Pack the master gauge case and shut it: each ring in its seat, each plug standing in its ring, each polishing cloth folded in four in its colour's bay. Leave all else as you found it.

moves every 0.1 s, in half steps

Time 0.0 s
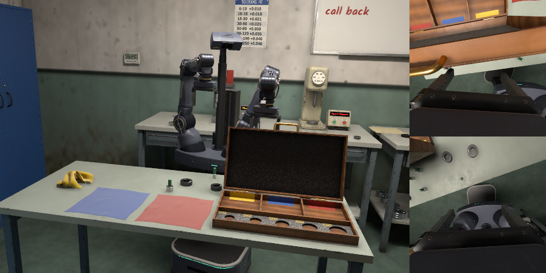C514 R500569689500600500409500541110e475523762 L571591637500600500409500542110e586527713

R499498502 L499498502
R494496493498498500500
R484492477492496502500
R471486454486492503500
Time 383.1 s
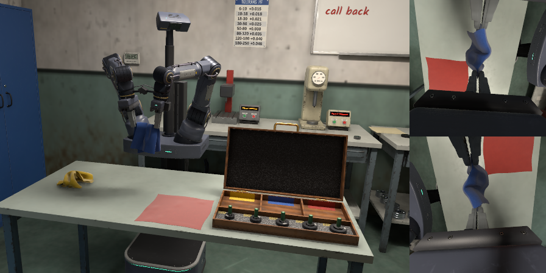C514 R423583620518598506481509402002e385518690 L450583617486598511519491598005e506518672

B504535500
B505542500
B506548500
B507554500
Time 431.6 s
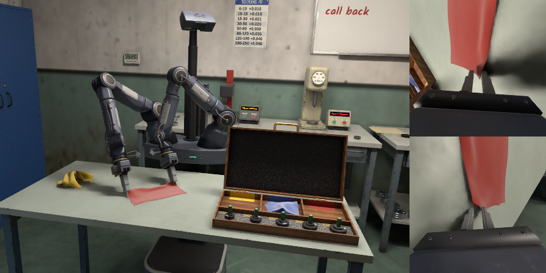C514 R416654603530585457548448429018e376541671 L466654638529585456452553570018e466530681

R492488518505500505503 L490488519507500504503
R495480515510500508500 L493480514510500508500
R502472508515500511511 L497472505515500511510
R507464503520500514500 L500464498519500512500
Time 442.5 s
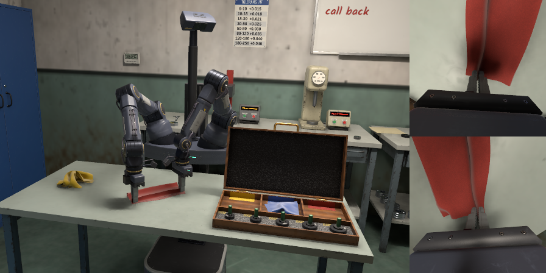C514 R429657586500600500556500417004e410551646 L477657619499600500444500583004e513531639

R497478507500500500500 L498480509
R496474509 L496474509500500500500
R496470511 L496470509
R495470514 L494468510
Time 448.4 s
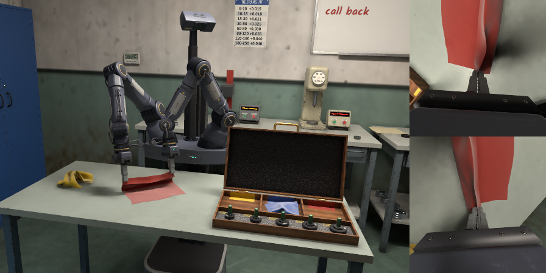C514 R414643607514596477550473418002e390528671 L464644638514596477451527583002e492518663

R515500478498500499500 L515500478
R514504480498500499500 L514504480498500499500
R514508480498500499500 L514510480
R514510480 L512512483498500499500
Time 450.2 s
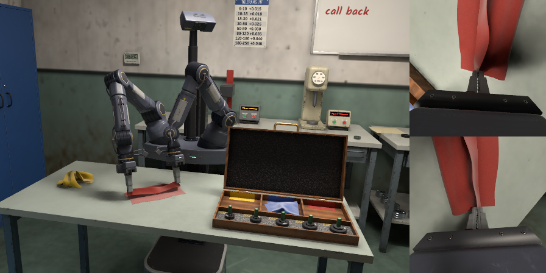C514 R422650595516595473550469419002e394537661 L472651626516595473451531582002e490523657

R502504500502500501500 L502506501500500502500
R500510500 L502512501502500501500
R500514502503500503500 L502514501505500503500
R501516504507500504500 L499516502507500504500
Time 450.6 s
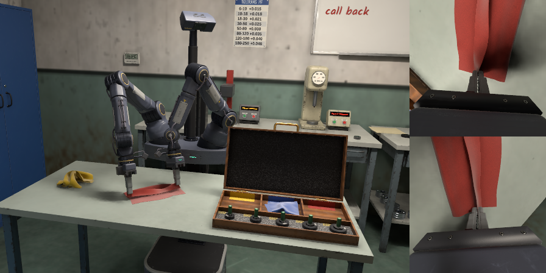C514 R422653595514596475550472418002e395538659 L472653625514596476451528582002e490525656

R503512503510500508500 L499514504510500508500
R499510504515500511500 L501514506514500509500
R497512507519500512500 L499512506519500512500
R497512507522502513500 L499510504522500513500
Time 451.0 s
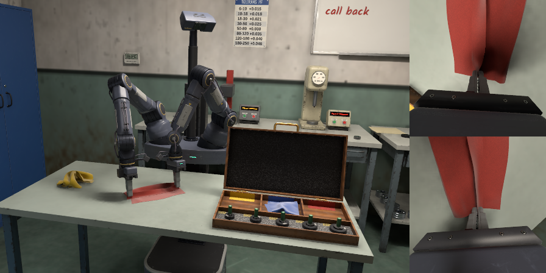C514 R421656595507599487551485416002e399540656 L471656626508599487449515585002e497527648

R499508506521500511500 L499508502522500513500
R501506504517500510500 L499506504517500510500
R499506502512500507500 L499506504512500507500
R499506502508500506500 L501508504508500506500
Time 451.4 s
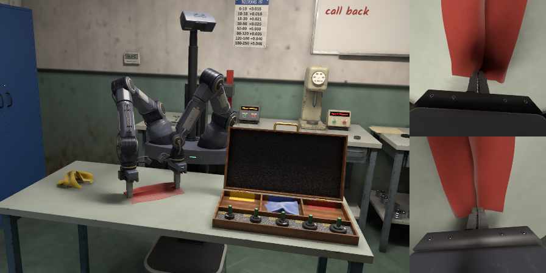C514 R421657596501600498552498414002e404544652 L471657627501600498448502586002e507530641

R499506502505500503500 L501510504505500503500
L501510504504500501500
L501508504
hold
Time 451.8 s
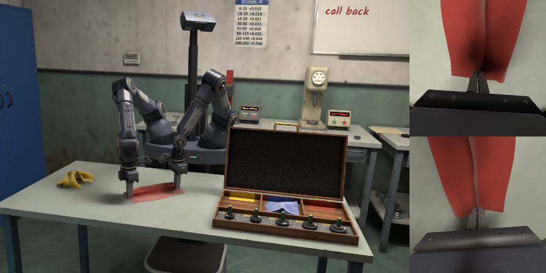C514 R421657596500600500552500414002e405544651 L471657627499600500448500586002e510532639

hold
R502506500500500500515 L502506501500500498515
R503506497500500500509 L504506499500500498509
R503506495 L505506497
R503504497500500502511 L507506496500500500514
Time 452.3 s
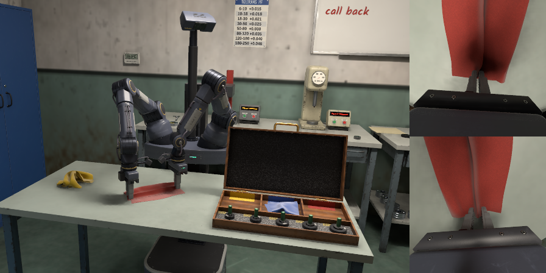C514 R422658595500600500552500414015e405545651 L471658626500600500448500586011e510532639

R504504499 L505506495
R505504497498500500510 L503502497500500500508
R505504495 L503502497
R503504495500500500505 L505502497500500498515
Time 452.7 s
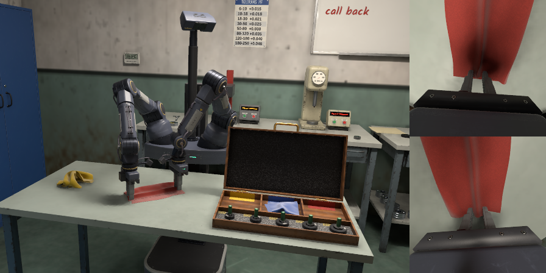C514 R422658594499600500552500414021e406546650 L472658625499600500448500586021e511532638

R505504495 L505502497
R505504497500498498505 L505502495500500500505
R505504495 L505504495500500500500
R503504497498500500505 L505504495500500500505
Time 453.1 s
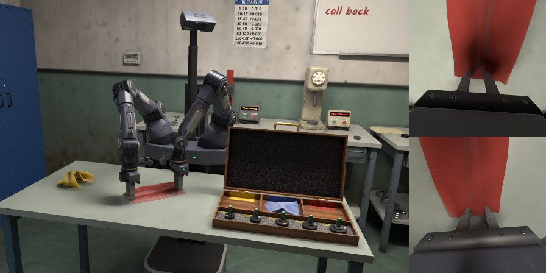C514 R423657593500600500552500415035e406547649 L473658624499600500448500586035e512533638

R505504497 L505504497
R505504497500500500505 L505504497500500498506
R505504497 L507504494
R503504497 L507504494
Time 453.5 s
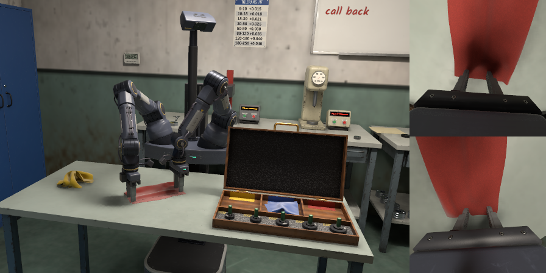C514 R424658592499600501552501415040e407547649 L473658623500600500449500586040e512533638

hold
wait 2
R502504500 L506504499
R503502497 L507504496
R505502497 L509504494
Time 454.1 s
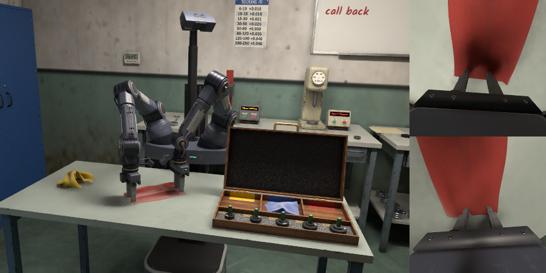C514 R424658591499600501552501415041e407548648 L474658622500600500449500586040e513533637

R507502494498502500500 L508504492
R507502494 L511504493500502500500
R507502494 L513504493
R509502494 L513504493
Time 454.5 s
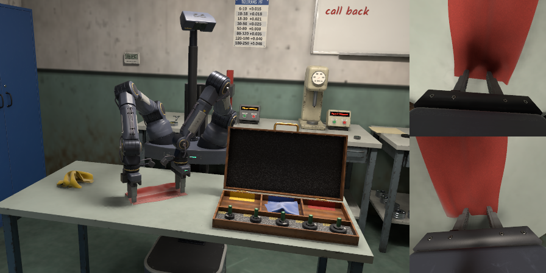C514 R425657590499600500551501414041e408548648 L475658620499600500449500586040e515533637

R509502494500502498500 L511502493
R507502494 L509502496
R505502497 L507502496
hold
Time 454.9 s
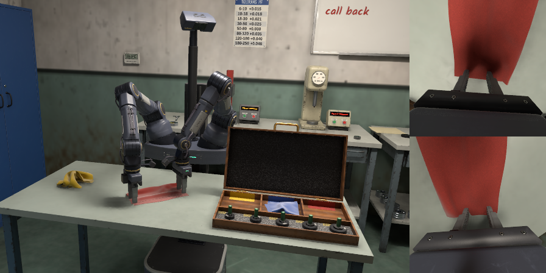C514 R426658588500600501551501414041e409549647 L477658619499600500449500586041e516534636

hold
hold
R502496501 L502496501
R502488501 L502488501
R502478501 L502478500498502500500
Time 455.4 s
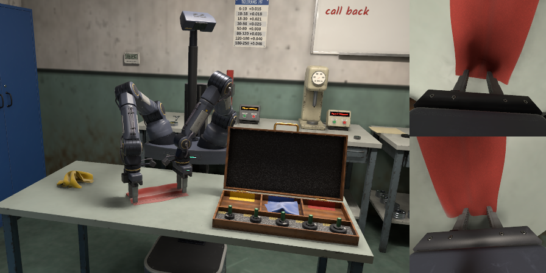C514 R427656588500600500551500414041e409549648 L477656618500600500449500586041e517533637

R500470502498502500500 L500472502
R500470508498506500500 L501470498500506500500
R497472513500512500500 L504474493500512500500
R495480522501518498500 L507480484500520500500
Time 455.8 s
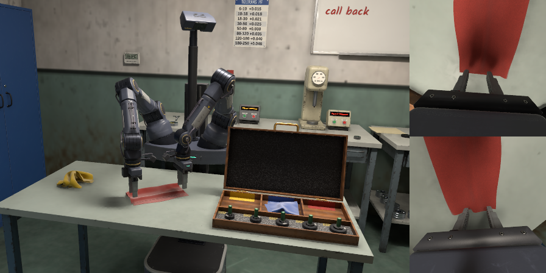C514 R426651590500600500545500411041e409544650 L478651617499600500455500589041e520530638

R490484529501526498500e501474514 L505486478499526502500
R490490537501530498500e502472516 L504490474499530502500
R496488536500532498500e500474516 L502490475499530502500
R496488536500532498500 L502490473500532500500
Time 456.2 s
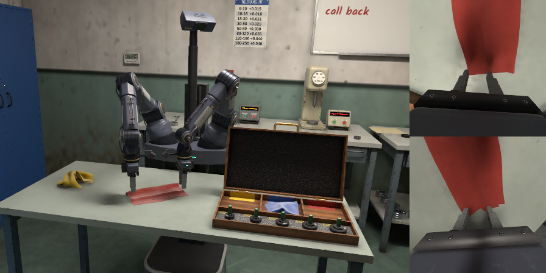C514 R425648597502600500525500403041e409538654 L478649611498600499475500597041e525531637

R498488535500532498500 L500488473499532502500
R500490535501532498500 L498488474499532502500
R502488534501532498500 L498488474499532502500
R502488534500532498500 L494488475500532502500
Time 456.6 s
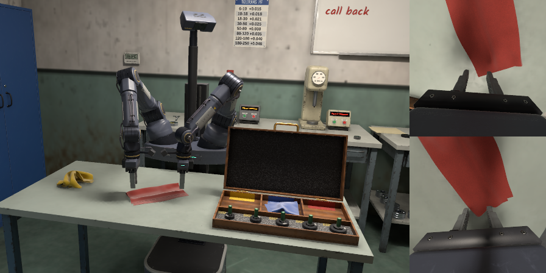C514 R424647603503600500505500400041e409533658 L478647606496600499495500600041e529534635

R504488534500530498504 L494488477500530502504
R506488534500532498500 L492488475500532502500
R507490531501532498500 L488490476499532502500
R511488528500532498500 L486490477500532502500
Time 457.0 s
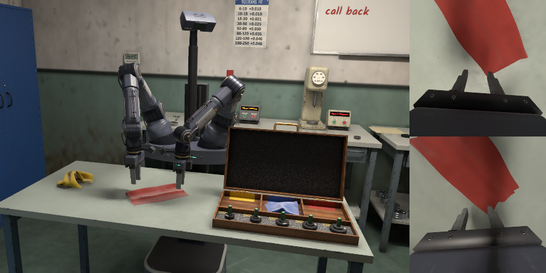C514 R426644610505600499479500402045e410527662 L476644600495600501521500598045e531537633

R513490530500532498497 L487490478500532502497
R515488527500532498500 L487488478500532502500
R513488528500530498500 L485488481500530502508
R514488525500530498500 L483486481500532502500
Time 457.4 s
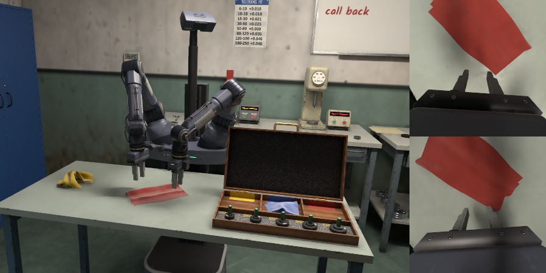C514 R428642615505600497458499409042e413523665 L473642595494600503543500590042e531541631

R514488525500532498500 L484488483500532502500
R518490523500532498500 L482488486500530502500
R518490523500532498500 L482488486500530502500
R520490522500532498500 L479488489500532502500
